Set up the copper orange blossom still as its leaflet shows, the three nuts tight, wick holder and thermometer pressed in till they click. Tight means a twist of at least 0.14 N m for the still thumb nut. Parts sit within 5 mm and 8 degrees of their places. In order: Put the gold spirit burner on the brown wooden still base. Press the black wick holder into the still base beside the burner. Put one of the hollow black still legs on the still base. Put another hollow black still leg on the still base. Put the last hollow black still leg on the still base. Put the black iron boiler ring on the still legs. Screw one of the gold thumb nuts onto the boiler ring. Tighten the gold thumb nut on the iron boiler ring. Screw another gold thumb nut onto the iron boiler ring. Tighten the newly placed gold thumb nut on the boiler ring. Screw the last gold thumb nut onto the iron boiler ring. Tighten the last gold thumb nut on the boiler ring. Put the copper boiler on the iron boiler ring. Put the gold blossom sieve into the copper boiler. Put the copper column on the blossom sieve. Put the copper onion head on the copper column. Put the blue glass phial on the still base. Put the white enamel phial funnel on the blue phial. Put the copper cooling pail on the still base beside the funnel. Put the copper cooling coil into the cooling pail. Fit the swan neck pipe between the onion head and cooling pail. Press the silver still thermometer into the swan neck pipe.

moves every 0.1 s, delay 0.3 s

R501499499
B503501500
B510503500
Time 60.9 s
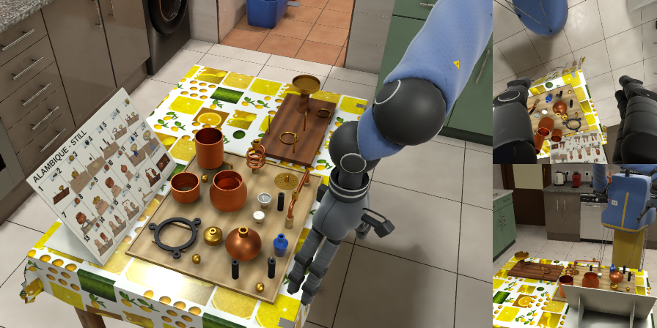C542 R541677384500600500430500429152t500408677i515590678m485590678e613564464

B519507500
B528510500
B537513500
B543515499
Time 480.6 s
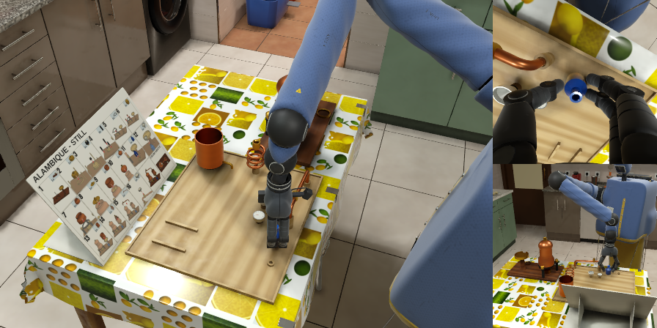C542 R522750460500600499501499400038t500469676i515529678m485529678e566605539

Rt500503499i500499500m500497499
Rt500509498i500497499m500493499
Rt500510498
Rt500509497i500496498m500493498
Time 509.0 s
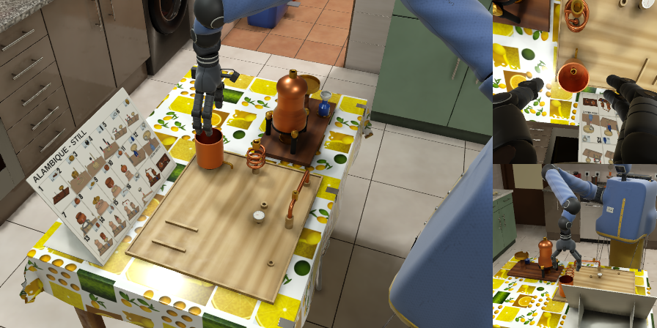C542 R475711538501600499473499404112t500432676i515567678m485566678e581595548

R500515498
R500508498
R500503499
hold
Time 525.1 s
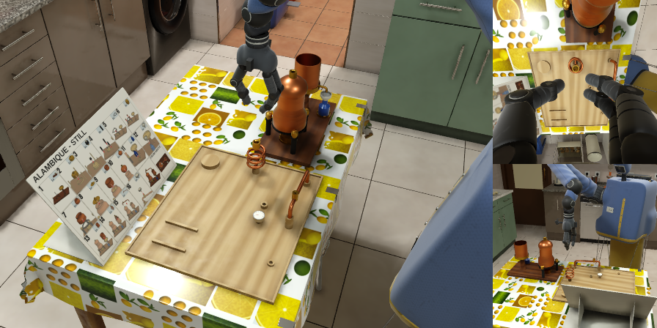C542 R509694530501600500590499456035t500470677i515528678m485528678e611569550

R501531499500497500500
R500527499
R500520498500498501500
R500513498
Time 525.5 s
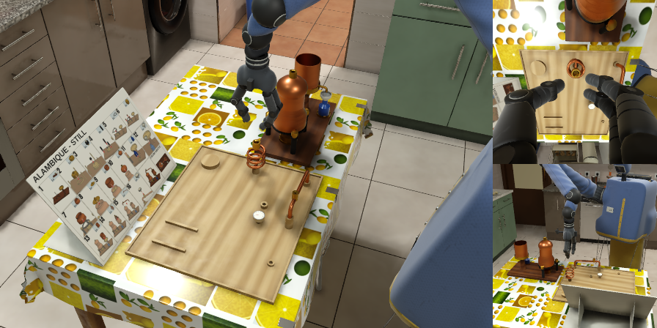C542 R509709529501600500592499460035t500470677i515528678m485528678e606577554

R500507498
hold
hold
hold
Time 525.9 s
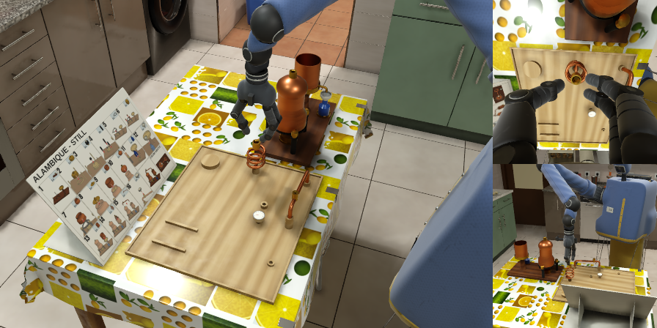C542 R509719529500600499593500463035t500470677i515528678m485528678e604583556

R500502499
R500505499
R500508499e494505499
R500510499
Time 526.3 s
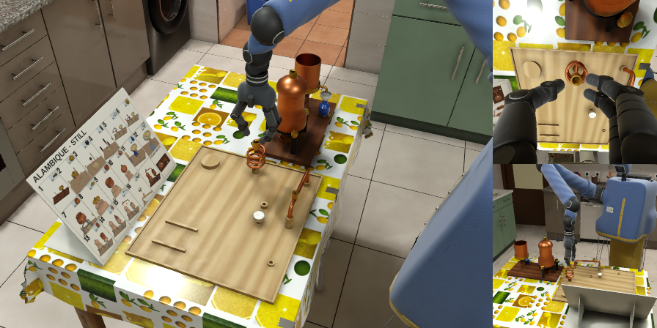C542 R509720529500600500593500463035t500470677i515528678m485528678e604583557

R500511499
R500511499
R500508499
R500505499
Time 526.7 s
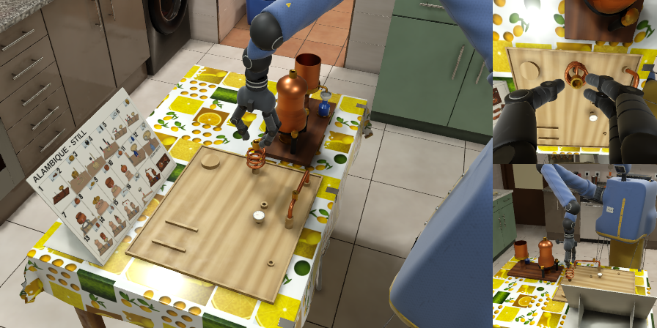C542 R509725529500600499593500463035t500470677i515528678m485528678e602585557

hold
hold
hold
Rt500505500i500496500m500496500
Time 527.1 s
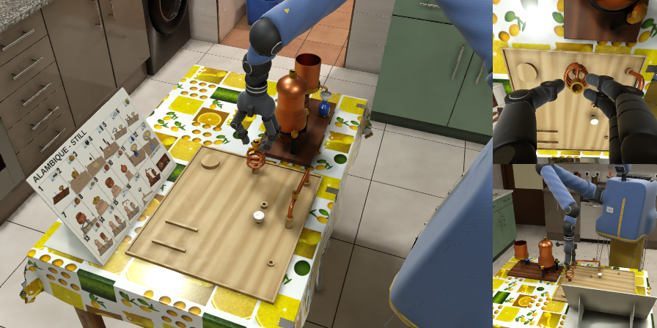C542 R509728529500600499593500463035t500470677i515528678m485528678e601588558

hold
Rt500505500i500496500m500496500
Rt500505500i500496500m500496500
Rt500505500i500496500m500496500
Rt500505500i500496500m500496500
Rt500505500i500496500m500496500
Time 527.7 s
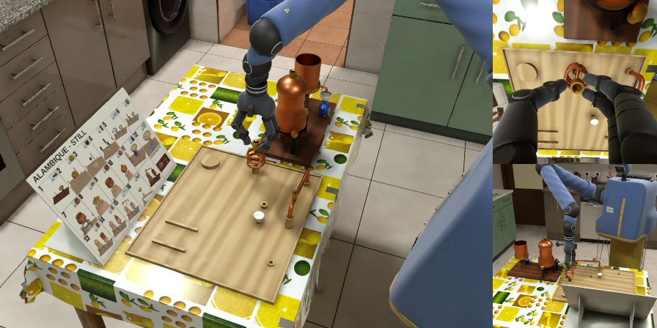C542 R509728529500600499593500463027t500475677i515524678m485524678e601588558

Rt500505500i500496500m500496500
Rt500505500i500496500m500496500
Rt500500499i500496500m500501500
Rt500505498i500497499m500496499
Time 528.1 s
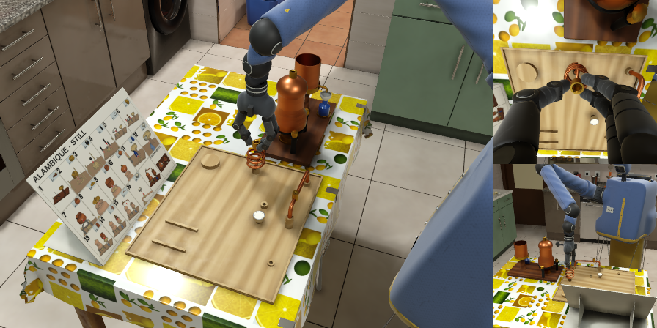C542 R509728529500600499593500463016t500481677i515520678m485519678e601588558

Rt500511495i500493497m500492497
Rt500512495
hold
R500499498t500510496i500493497m500492497
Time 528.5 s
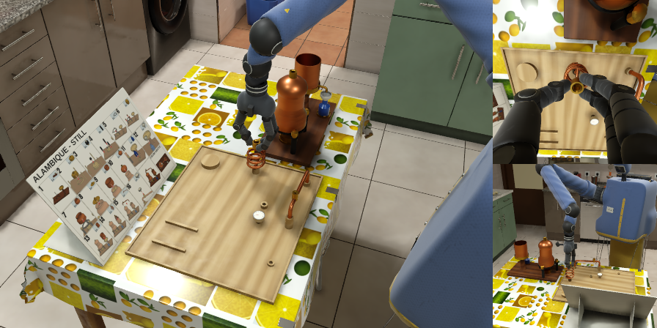C542 R509728529500600499593500463013t500482677i515517678m485518678e601588558

hold
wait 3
R501496498
R500493498
R500490499
